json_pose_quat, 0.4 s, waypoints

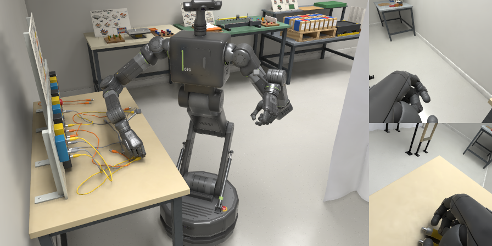R 445 -148 16, -17 11 -98, 56 83 0, 12, tips 17 28 106, 17 66 108, 6 43 74, -10 40 66, -22 39 59. L 364 356 236, 29 -48 -83, -86 -50 -1, 12, tips 17 -28 106, 18 -67 108, 6 -43 74, -10 -40 66, -21 -39 60. Base. Camera 1551 502 880, -82 -31 -48, -35 94 -2
{"right": {"position": [0.445, -0.148, 0.016], "rotation": [0.095, -0.290, -0.952, -0.027], "gripper": 0.012, "thumb": [0.017, 0.028, 0.106], "index": [0.017, 0.066, 0.108], "middle": [0.006, 0.043, 0.074], "ring": [-0.010, 0.040, 0.066], "little": [-0.022, 0.039, 0.059]}, "left": {"position": [0.364, 0.356, 0.236], "rotation": [0.143, 0.828, -0.477, 0.257], "gripper": 0.012, "thumb": [0.017, -0.028, 0.106], "index": [0.018, -0.067, 0.108], "middle": [0.006, -0.043, 0.074], "ring": [-0.010, -0.040, 0.066], "little": [-0.021, -0.039, 0.060]}, "base": [0.000, 0.000, 0.000]}

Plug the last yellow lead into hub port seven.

{"right": {"position": [0.472, -0.177, 0.029], "rotation": [0.262, -0.290, -0.917, -0.083], "little": [-0.021, 0.039, 0.059]}, "left": {"position": [0.365, 0.356, 0.236], "index": [0.018, -0.066, 0.108], "middle": [0.006, -0.043, 0.073]}}
